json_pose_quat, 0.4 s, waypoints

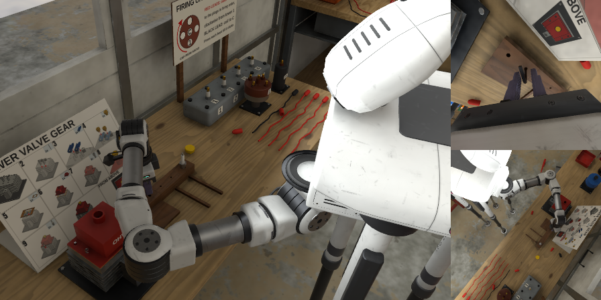R 689 -97 77, -4 -11 -99, 64 -77 6, 22. Base. Camera 256 667 957, 20 -74 -64, -95 -30 5
{"arm": {"position": [0.689, -0.097, 0.077], "rotation": [0.044, 0.939, 0.339, -0.037], "gripper": 0.022}, "base": [0.000, 0.000, 0.000]}

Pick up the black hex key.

{"arm": {"position": [0.689, -0.097, 0.074], "gripper": 0.000}}
